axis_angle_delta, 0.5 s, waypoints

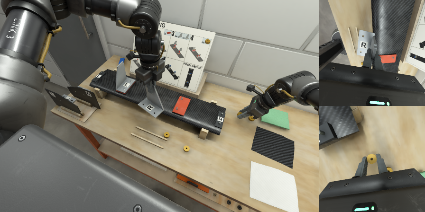R 689 -145 57, 5 34 -94, 99 -14 0, 27. L 506 259 222, -1 0 -100, 96 -28 0, 6. Base. Head 26 52. Camera 118 33 679, 55 27 -79, 44 -90 0

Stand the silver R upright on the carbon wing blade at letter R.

right position: 0.0 0.0 0.0; gripper: 0.0
left position: 5.8 -12.0 0.1; rotation: 0.00 -0.01 -1.00 44.8; gripper: 0.0
base: 0.0 0.0 0.0
head: -0.1 0.0
